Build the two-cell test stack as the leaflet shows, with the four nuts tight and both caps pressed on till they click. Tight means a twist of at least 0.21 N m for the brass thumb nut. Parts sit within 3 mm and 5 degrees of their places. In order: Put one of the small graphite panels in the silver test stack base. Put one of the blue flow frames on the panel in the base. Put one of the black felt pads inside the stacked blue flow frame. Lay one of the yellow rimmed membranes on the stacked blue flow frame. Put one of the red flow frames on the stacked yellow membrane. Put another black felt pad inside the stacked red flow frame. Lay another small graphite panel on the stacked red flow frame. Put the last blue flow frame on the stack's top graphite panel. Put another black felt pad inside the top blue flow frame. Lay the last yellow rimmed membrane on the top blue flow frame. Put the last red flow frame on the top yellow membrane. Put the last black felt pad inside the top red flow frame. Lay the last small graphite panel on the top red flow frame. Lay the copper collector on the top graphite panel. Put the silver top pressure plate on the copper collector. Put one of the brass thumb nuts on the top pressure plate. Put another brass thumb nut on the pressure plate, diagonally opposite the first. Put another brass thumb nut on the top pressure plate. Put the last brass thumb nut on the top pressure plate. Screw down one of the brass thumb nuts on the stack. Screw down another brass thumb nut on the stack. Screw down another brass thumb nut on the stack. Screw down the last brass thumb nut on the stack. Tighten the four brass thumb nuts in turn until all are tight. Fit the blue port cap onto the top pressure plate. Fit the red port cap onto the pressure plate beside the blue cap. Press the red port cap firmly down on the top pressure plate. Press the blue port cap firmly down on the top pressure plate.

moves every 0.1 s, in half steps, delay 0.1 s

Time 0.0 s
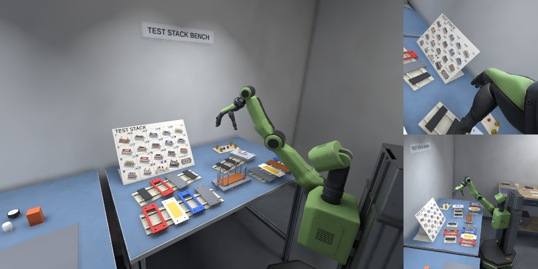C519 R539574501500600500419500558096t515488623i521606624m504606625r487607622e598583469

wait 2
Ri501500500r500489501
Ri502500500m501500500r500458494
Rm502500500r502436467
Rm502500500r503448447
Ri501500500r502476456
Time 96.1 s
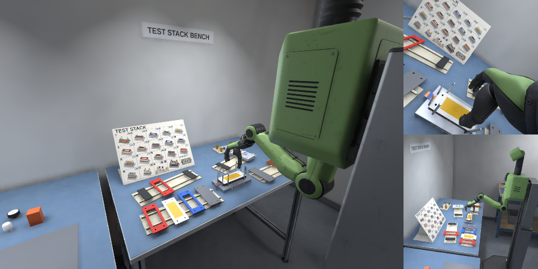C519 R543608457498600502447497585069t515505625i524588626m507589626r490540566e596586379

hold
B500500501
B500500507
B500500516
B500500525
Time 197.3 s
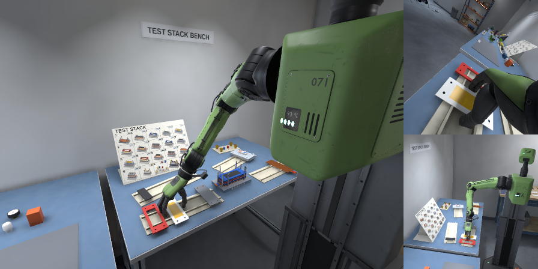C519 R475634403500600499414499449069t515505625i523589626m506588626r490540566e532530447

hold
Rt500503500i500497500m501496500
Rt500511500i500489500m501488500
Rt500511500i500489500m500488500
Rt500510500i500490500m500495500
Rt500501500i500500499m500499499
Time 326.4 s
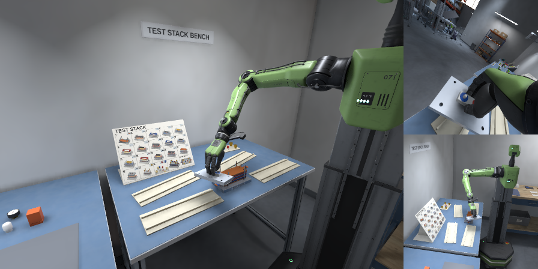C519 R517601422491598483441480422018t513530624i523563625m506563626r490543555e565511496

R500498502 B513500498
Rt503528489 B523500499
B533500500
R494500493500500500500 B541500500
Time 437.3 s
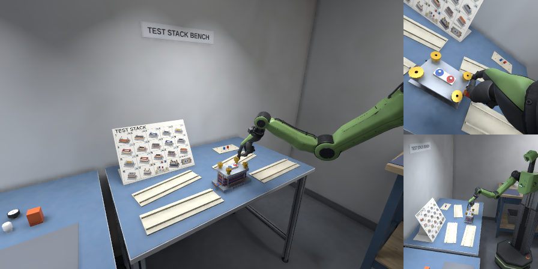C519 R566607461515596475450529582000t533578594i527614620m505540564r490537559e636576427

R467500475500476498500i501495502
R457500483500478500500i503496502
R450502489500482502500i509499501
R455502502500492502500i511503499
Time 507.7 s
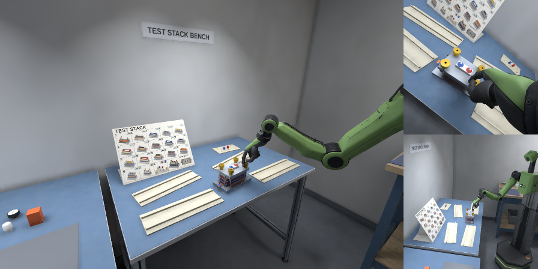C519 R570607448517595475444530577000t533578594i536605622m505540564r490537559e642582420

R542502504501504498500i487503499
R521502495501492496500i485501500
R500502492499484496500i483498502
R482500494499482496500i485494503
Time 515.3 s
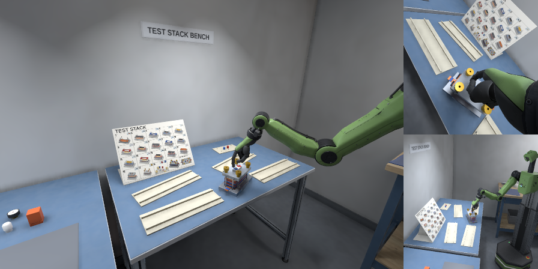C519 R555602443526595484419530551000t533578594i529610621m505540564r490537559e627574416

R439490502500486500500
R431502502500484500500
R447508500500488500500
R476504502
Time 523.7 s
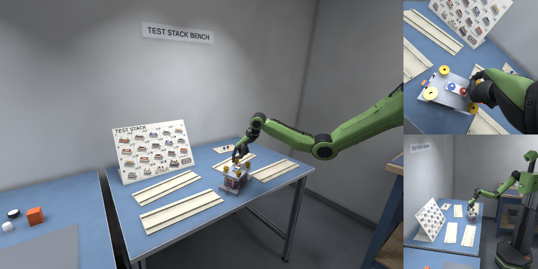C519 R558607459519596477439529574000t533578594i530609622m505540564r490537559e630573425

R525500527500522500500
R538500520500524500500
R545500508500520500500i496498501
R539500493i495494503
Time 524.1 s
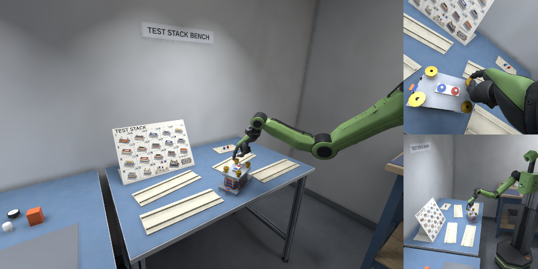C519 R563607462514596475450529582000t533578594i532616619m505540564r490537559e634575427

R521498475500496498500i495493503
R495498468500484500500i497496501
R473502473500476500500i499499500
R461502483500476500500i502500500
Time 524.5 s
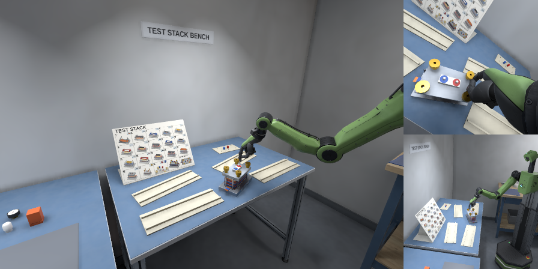C519 R565607458517596477444529578000t533578594i520608621m505540564r490537559e636577425

R452502489498480500500i509501500
R452502497498488500500i513504499
R461504507498498500500i515506499
R480504519500510502500i514519495
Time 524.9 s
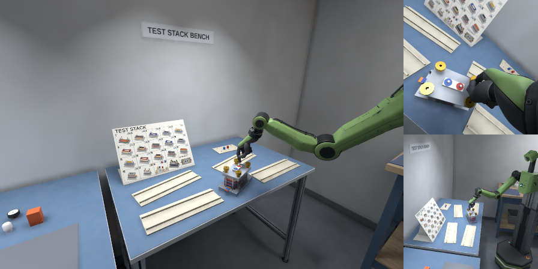C519 R560607458519596477440530574000t533578594i523589626m505540564r490537559e631573425

R506504527500520502500i511524494
R524504525500522500500i510529492
R531504519500518500500i509530491
R529506512i503527492
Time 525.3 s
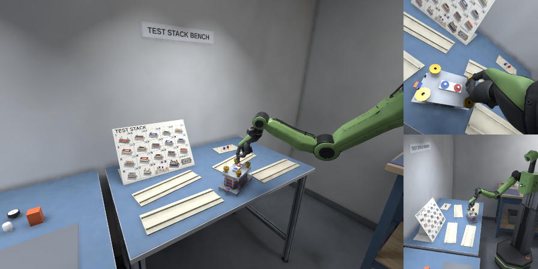C519 R563607459515596475449529581000t533577594i538593625m505540564r490537559e634575426

R519506502501498498500i499527491
R501504496500488498500i495525491
R479504491500482498500i493524490
R466504494500480498500i494521490
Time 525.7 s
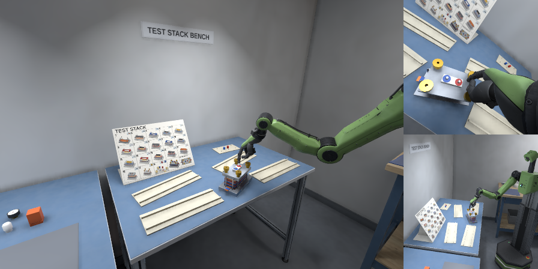C519 R564607456517596476443529576000t533578594i534607622m505540564r490537559e635577424

R458502504500484500500i497521489
R461498517500494502500i496521489
R482500527500506500500i495506497
R509498529500516500500i498491505
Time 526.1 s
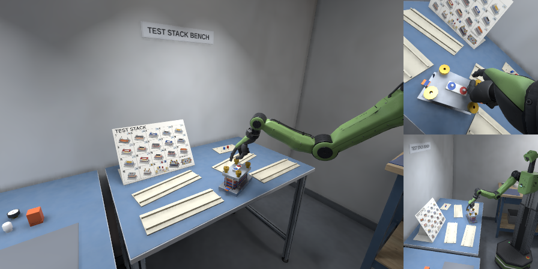C519 R558608459519595477439530573000t533578594i528627612m505540564r490537559e630573425

R528498524500524502500i501487507
R536500514500524502500i502489506
R536500504500518500500i501495502
R527502492i500496502
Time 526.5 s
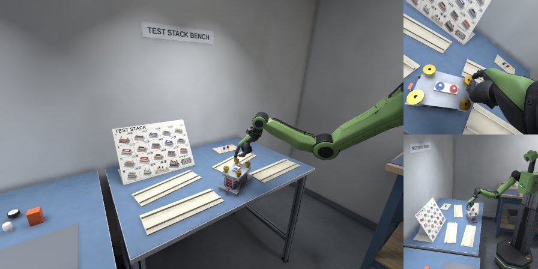C519 R564607462514596475451529582000t533578594i529615619m505540564r490537559e635575427

R513500478500494498500i499495502
R493500471500482500500
R475500473500476500500i500498501
R462500478500476500500i502497501
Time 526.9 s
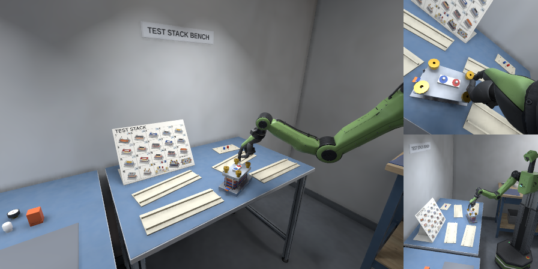C519 R565607458517596476444529578000t533578594i520613619m505540564r490537559e636577425

R451500485500478500500i509496502
R453502495500488500500i514497502
R468502503499502502500i519500501
R485502508499512502500i520503500
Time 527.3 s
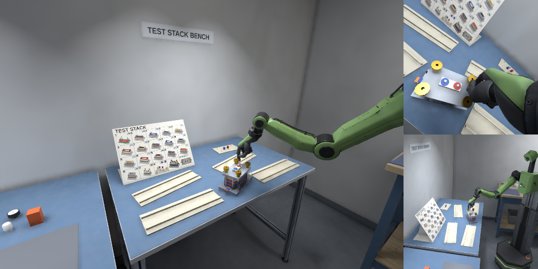C519 R562607461518596477443529577000t533578594i517601624m505540564r490537559e633574426

R506504507499518502500i518504499
R512500507499516502500i516510497
R506492509500512500500i512510496
R500480508500508500500i509510496
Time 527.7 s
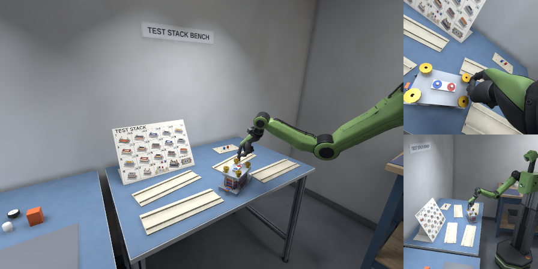C519 R565607463514596474453529583000t533578594i534605623m505540564r490537559e635575428

R497470505i504506497
R504470483500494500500i501506497
R517478449500482500500i493500500
R526490426500472500500i491499501
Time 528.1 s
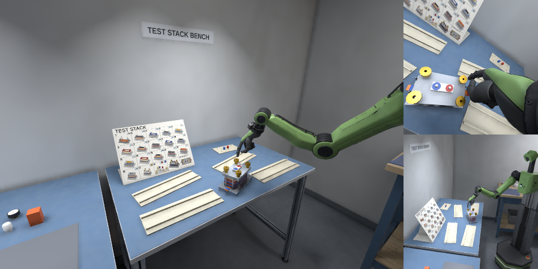C519 R566601459515596475450529582000t533578594i537613620m505540564r490537559e636576427

R526504420500466500500i493497502
R518510436500472498500i496498501
R507506468498486499500
hold
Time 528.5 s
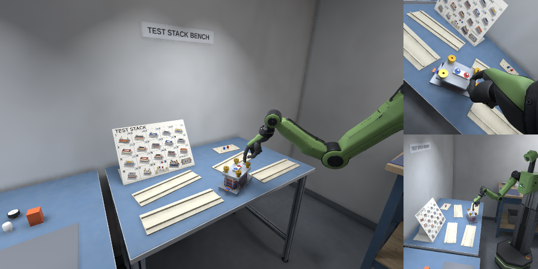C519 R571602447519596478436529571000t533578594i529609621m505540564r490537559e640581420

hold
hold
R500512498
R500524500
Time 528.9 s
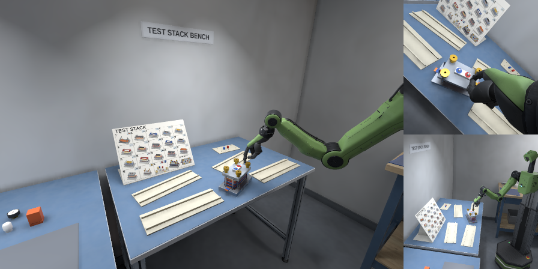C519 R571603447519596478436529571000t533578594i529609621m505540564r490537559e640582420

R500526502500502498500
R501522504
R503514514500508500500
R506504523500518500500
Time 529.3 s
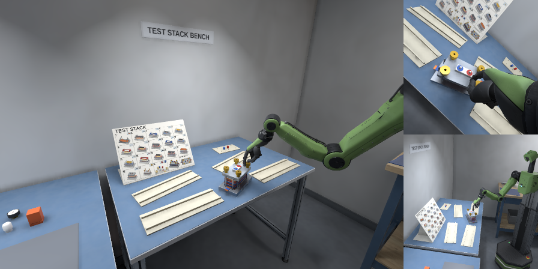C519 R571607448520595477438530573000t533578594i529609621m505540564r490537559e641582420

R516498525500524500500
R530500524500528500500
R541500515500524500500i496501500
R547500507501516498500i491501501
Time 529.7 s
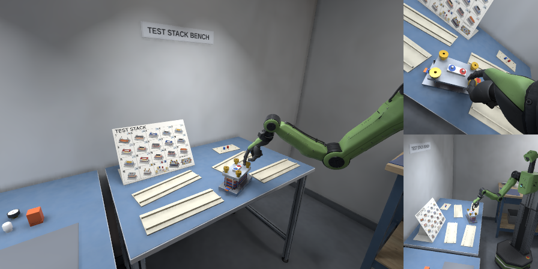C519 R573607450515595474449530581000t533578594i542611619m505540564r490537559e644583421

R543500500501504498500i486499502
R531498493501494498500i481497504
R511498487500486498500i478493506
R495498487500482498500i479490507
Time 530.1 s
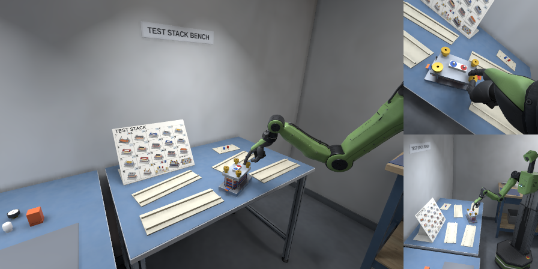C519 R575607447517595476443530577000t533578594i539623614m505540564r490537559e645584419

R484498493500484498500i483486508
R479500505500492500500i486485507
R486502518500504500500i491486505
R498500525500516500500i492485505
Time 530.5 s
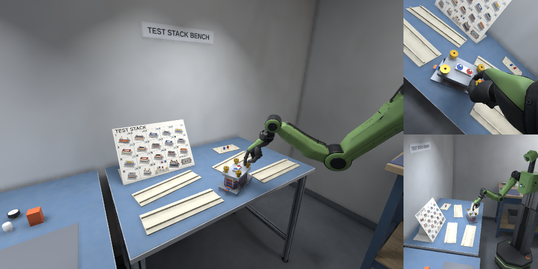C519 R571607448519596477438530572000t533578594i523611621m505540564r490537559e641582419

R519500528500524498500i494488503
R537502528500530498500i494491502
R553502523500528498500i494493502
R559502515501520496500i490495501
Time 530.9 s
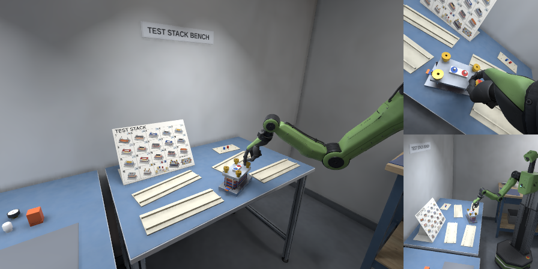C519 R571607449514596474448529580000t533578594i535607622m505540564r490537559e643583421

R552502504501508496500i487494502
R540500495501496496500i482491504
R516500488501486496500i483489504
R495500487499480496500i483487505
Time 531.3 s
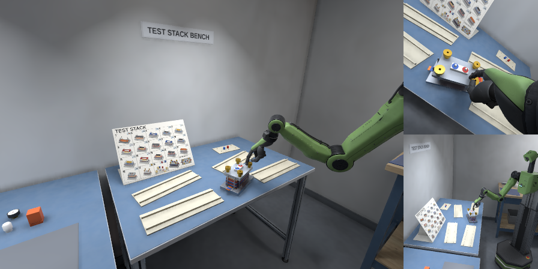C519 R575607447516596476443529577000t533578594i532617618m505540564r490537559e646584419

R482500494499484496500i484485505
R479500507500492498500i490486504
R484498520500508500500i500498501
R499500529500518500500i503502500
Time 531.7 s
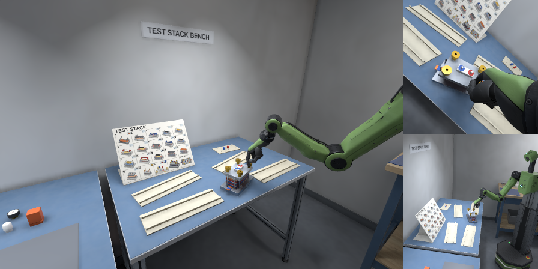C519 R571607448519595476439531573000t533578594i519596625m505540564r490537559e641582420

R506500523500516500500i504506499
Ri501511498
R505500513i501513497
R505502513i502515496
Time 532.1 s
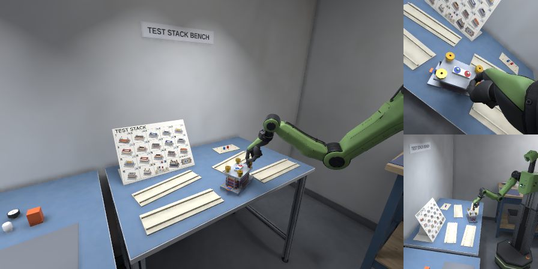C519 R572607449518595475443531576000t533578594i525593626m505540564r490537559e641582421

R508502515502506500500i503517495
R529502518500520500500i502519495
R547500524500534500500i501521494
R544496531502532500500i496519494
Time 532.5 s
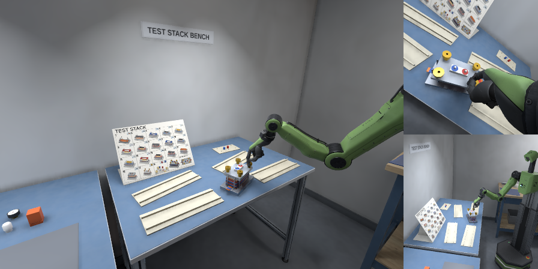C519 R575607449515595473451530582000t533578594i539599624m505540564r490537559e645583421

R533488535501524498500i490522492
R525474535501518498500i486522492
R515464529502512500500i483522493
R499466506504488501500i482522492
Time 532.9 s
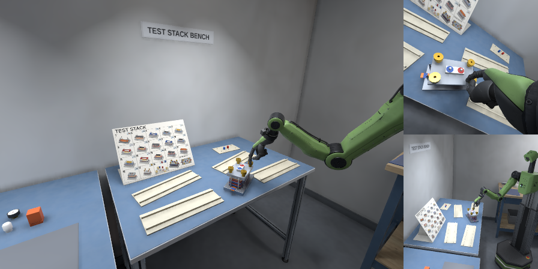C519 R577603450513595472457531585000t533578594i536609621m505540564r490537559e645582423

R484482477502464500500i488512495
R466490451500450500500i501493503
R456492443500446500500i504490505
R453498441500446500500i504490505
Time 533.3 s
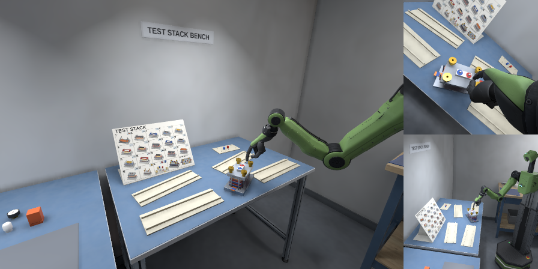C519 R572600443522595479432530566000t533578594i527615619m505540564r490537559e639582418

R454504445500448502500
R453506447500452502500
R453510449500456500500
R469518466500474500500
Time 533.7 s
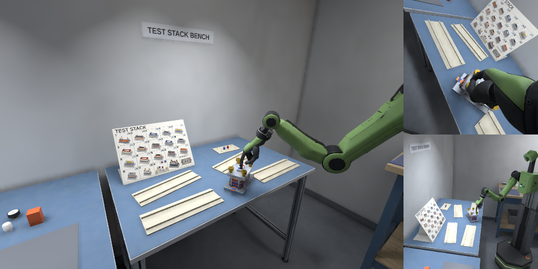C519 R562601432528595488412530537000t533578594i529610622m505540564r490537559e632580409

R489526488
R502526501
R505522505
R497512513500508500500
